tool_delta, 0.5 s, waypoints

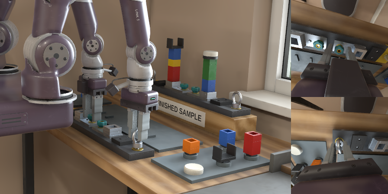R -6 385 1252, 0 100 0, -73 -1 69, 25. L -154 397 1475, 0 100 0, -59 0 81, 46. Base. Camera 448, 1 22 98, 100 -4 0

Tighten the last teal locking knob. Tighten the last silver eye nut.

R500500500500500464531 L499500501500500464496 B500500500
